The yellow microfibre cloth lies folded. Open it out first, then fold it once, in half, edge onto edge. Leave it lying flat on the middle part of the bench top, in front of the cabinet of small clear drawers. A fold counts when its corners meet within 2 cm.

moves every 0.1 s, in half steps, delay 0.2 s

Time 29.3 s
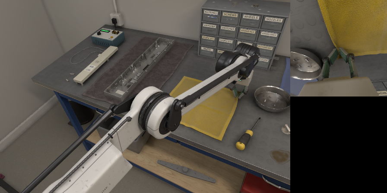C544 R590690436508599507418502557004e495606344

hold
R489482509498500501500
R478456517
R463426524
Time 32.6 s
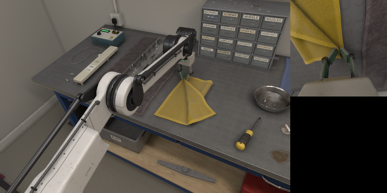C544 R532687475502600503417500556025e469604363

R494470500500498500500
R496452493500494500500
R508442467500482500500
R523440438498470501500
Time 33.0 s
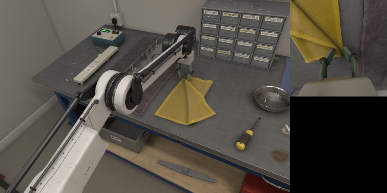C544 R531683474502600502416500555032e469601363

R536452410498460501500
R544464395498454501500
R547482390497452500500
R548494387497450500500
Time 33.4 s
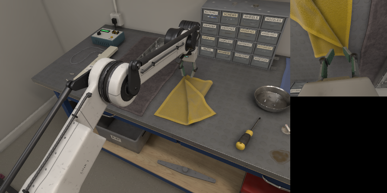C544 R536674462501600502407500537031e470584355

R548502387497450500500
R548504387497450500500
R548504387497450500500
R548506387497450500500
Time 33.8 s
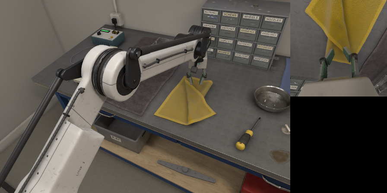C544 R544674444501600502400500510032e472571346

R549506389497452500500
R546506391497454500500
R541504404497458500500
R534504420497464500500
